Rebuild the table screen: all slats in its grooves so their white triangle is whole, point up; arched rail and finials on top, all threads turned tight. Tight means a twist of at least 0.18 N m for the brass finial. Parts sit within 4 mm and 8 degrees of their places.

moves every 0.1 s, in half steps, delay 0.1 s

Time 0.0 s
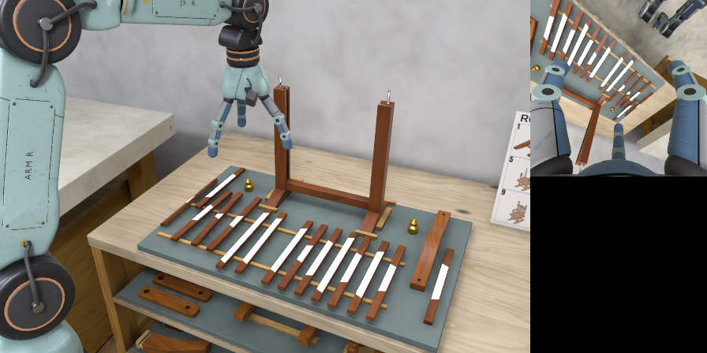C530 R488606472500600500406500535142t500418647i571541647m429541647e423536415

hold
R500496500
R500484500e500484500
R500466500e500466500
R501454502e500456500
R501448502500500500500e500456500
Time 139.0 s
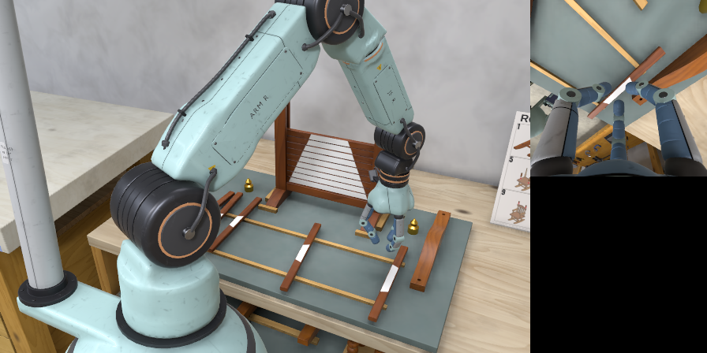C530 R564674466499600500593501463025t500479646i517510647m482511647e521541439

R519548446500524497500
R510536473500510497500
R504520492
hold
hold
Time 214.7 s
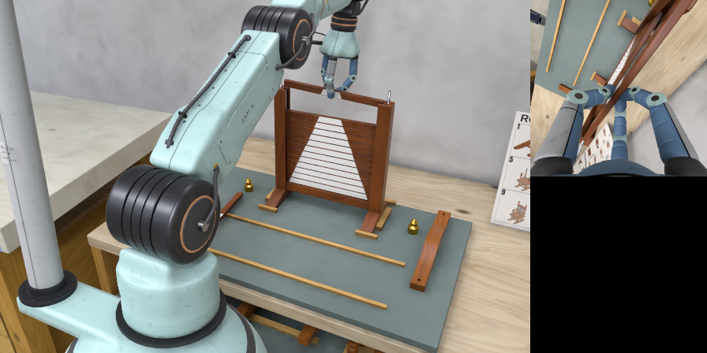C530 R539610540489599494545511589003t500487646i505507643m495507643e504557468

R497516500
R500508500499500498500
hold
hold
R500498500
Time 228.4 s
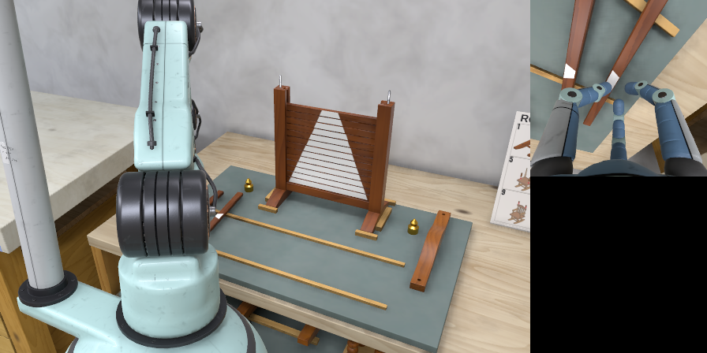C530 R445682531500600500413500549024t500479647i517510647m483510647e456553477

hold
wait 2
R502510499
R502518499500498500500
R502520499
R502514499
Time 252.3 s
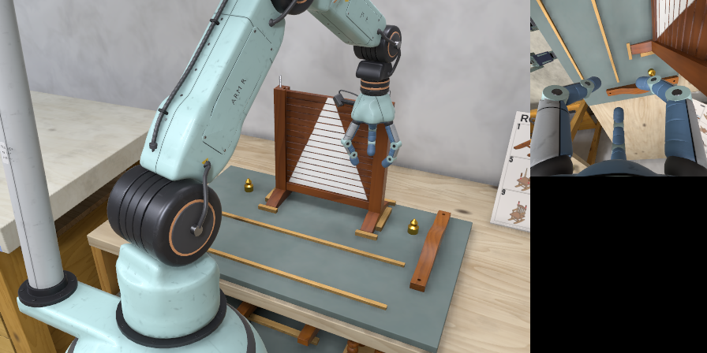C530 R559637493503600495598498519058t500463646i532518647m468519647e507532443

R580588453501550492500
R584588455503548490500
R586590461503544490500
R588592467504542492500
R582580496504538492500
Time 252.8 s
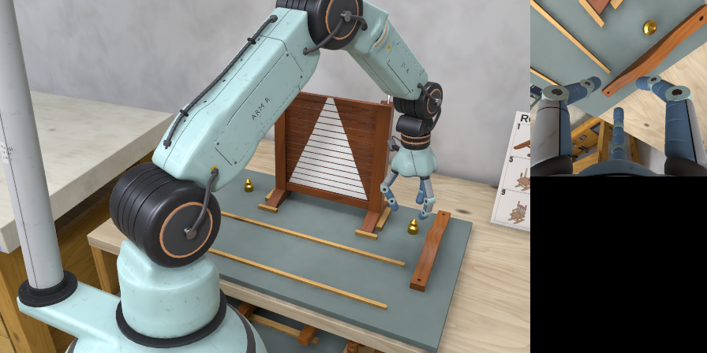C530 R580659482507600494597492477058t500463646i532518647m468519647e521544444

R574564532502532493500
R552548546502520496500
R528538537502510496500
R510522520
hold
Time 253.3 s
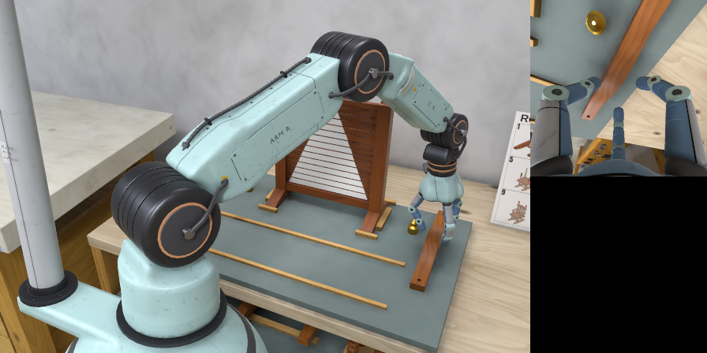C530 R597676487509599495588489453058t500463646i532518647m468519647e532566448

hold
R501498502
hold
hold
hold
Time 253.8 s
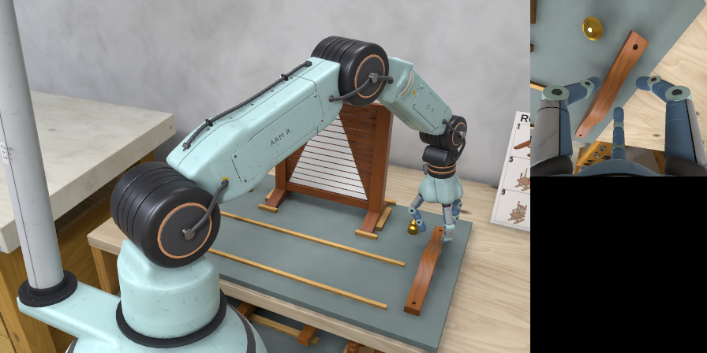C530 R597676488510599495588489453058t500463646i532518647m468519647e532567449

R496484495
R492472483
R483482458
R474500439
R478514451
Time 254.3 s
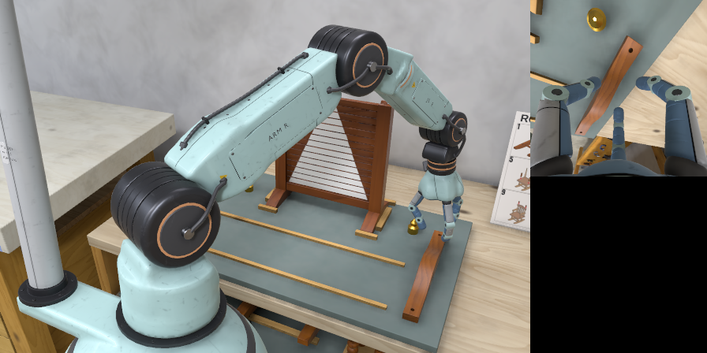C530 R595673484510599495588489454058t500463646i532518647m468519647e531561446

R489522476
R496518491
hold
hold
hold
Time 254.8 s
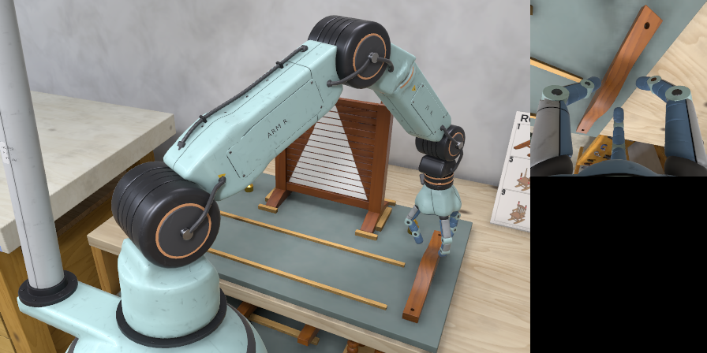C530 R592676477510599495588489454058t500463646i532518647m468519647e531558444

hold
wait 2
R499486496
R496474488
R484482465
R476500445
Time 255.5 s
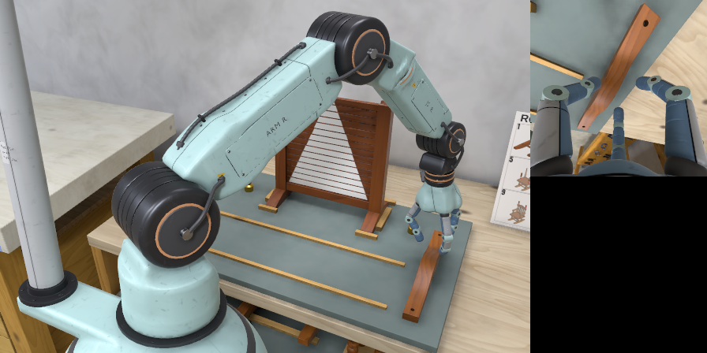C530 R592674475510599495588489454058t500463646i532518647m468519647e530555443

R482514456
R492520479
R496516495
hold
hold
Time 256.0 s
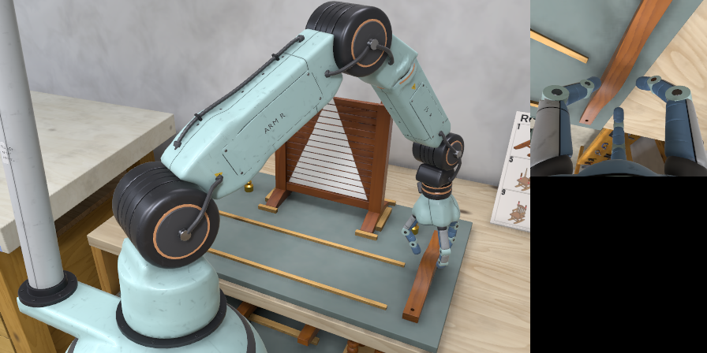C530 R588676467510599495588489454058t500463646i532518647m468519647e530551440

hold
hold
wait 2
R502512499500502500500
R500524497
R499530498
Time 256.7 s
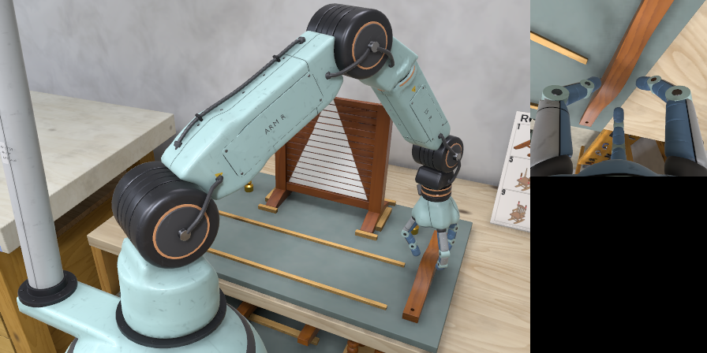C530 R588679466510599495587489453058t500463646i532518647m468519647e531553441

R500528500
R500524500
R500520500
R500512500
R500506500
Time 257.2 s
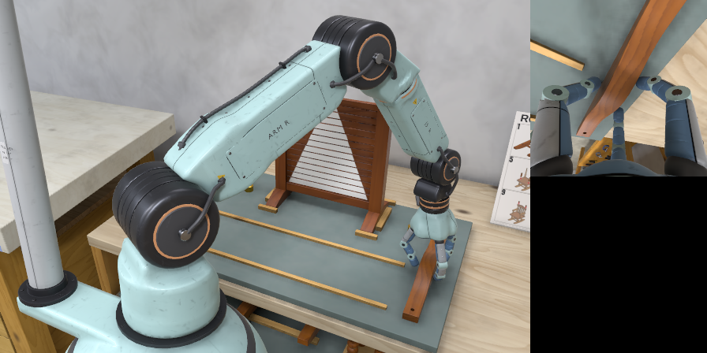C530 R588685466510599495587489453058t500463646i532518647m468519647e532557442

hold
hold
Rt500506500i495497500m505497500
Rt500512500i490494500m510494500
Rt500512500i489494500m510494500
Rt500502499i497498499m503498499
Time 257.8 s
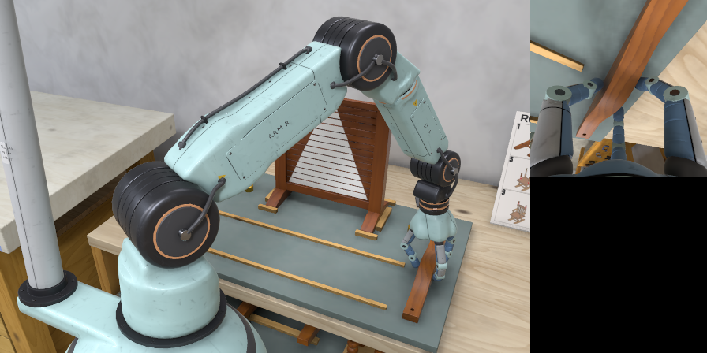C530 R588685466510599495587489453048t500469647i528516647m472516647e533557442

Rt500513494i484490492m516490492
Rt500525487i472481481m529481481
Rt500531483i468479476m532479477
Rt500532482i480480483m520481484
Rt500534482i481480484m519481484
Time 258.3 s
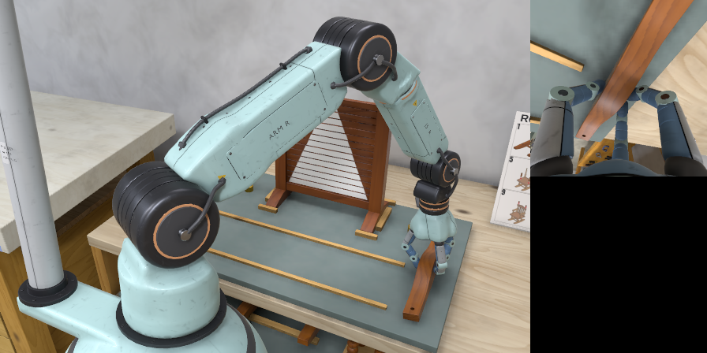C530 R588685466510599495587489453023t500471646i507513639m493513639e533558442

hold
Rt500533483m518480484
hold
hold
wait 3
R498478497
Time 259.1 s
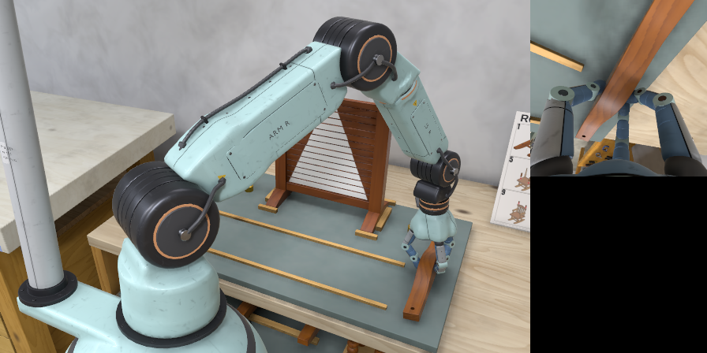C530 R588685466510599495587489453022t500472646i506513640m494513640e533558442

R493452490500498500500
R483426470498486501500
R469410456498472504500
R456400475498460507500
R448402507496454508500
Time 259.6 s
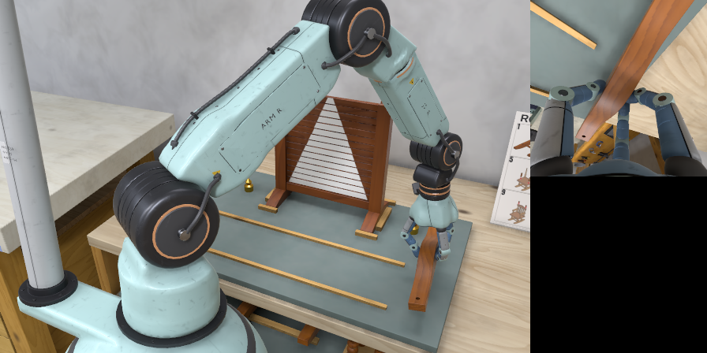C530 R584671461510599495592489463022t500472646i506513640m494513640e527544436

R445410536495450506500
R446418555496446508500
R449426566496444508500
R453430570498444507500
R454432572499444508500
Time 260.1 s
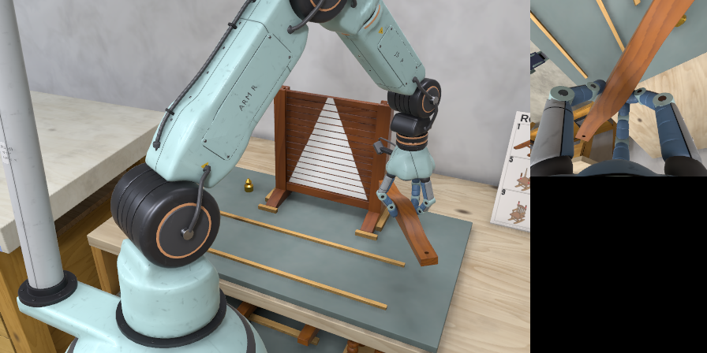C530 R568645472506600496599495516022t500472646i506513640m494513640e509528436

R454432572499444508500
R455432574500442507500
R455432574500444507500
R454432575500446507500
R450430577502448506500
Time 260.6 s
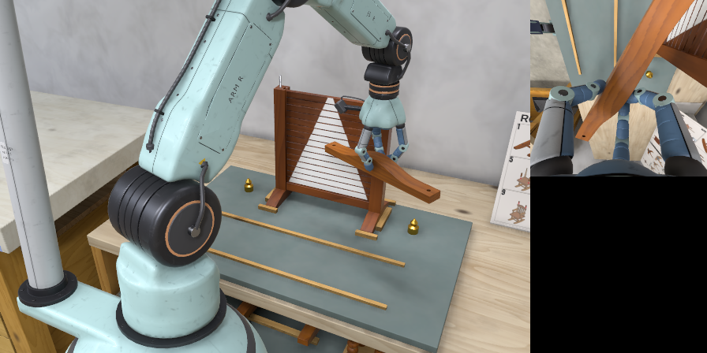C530 R557628490502600497580500560022t500472646i506513640m494513640e502525438

R449426578502452506500
R448424581501458504500
R448424584501472504500
R448424584501486502500
R450428580
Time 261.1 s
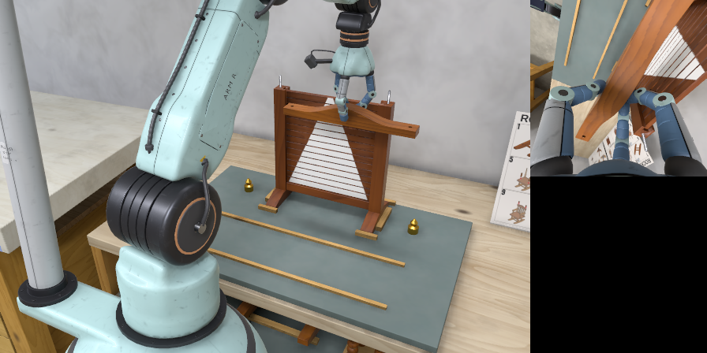C530 R542608513499600498549503587022t500472646i506513640m494513640e496526445

R455434574
R473456558501500502500
R493476540
R500490520
hold
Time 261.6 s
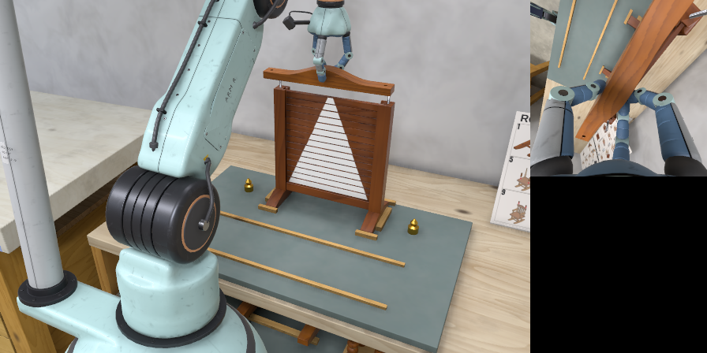C530 R533593531498600498547502588022t500472646i506513640m494513640e494534455

R500500500
hold
hold
hold
hold
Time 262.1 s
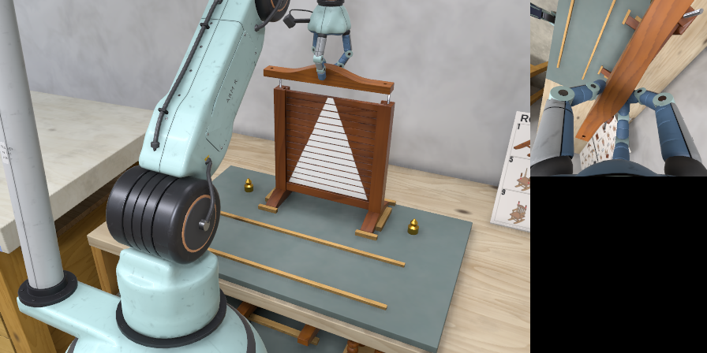C530 R533593531498600498547502588022t500472646i506513640m494513640e494534455

R506500511
R512502523
R518504537498498501500
R520506540
R517508532502500499500
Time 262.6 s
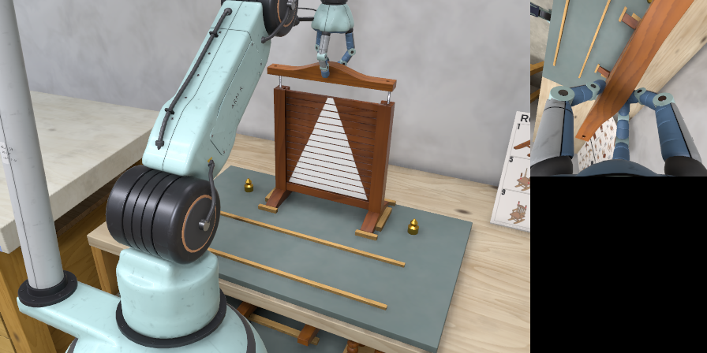C530 R537594538498600498546503589022t500472646i506513640m494513640e499546464

R511506522i482479482m518480482
R504502509
R502504503
R501508502
R500510500498500501500
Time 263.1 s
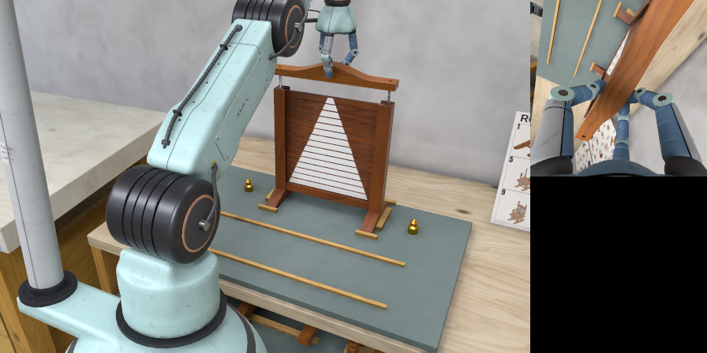C530 R538595541498600499546502589022t500472646i506513640m494513640e500551467

R500510500
R500512500
hold
hold
hold
